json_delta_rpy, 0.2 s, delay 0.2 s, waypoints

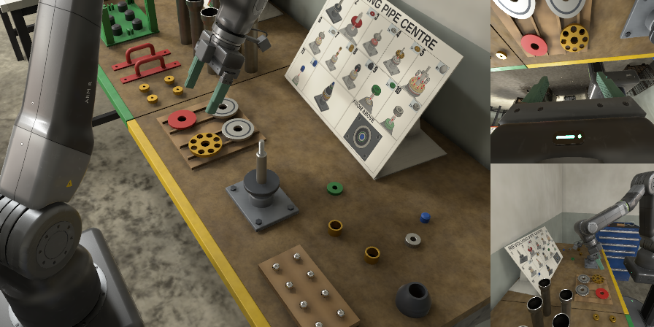R 456 235 149, -50 0 -86, 0 -100 0, 93. Base. Camera 114 -599 809, 34 64 -69, 87 -48 -2

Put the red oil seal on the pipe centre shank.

{"arm": {"position": {"x": -5.3, "y": 49.9, "z": -34.6}, "rotation": {"roll": -0.1, "pitch": -0.3, "yaw": 0.1}, "grip": 0.80}, "base": {"forward": -0.1, "left": 0.1, "turn_left": 0.0}}
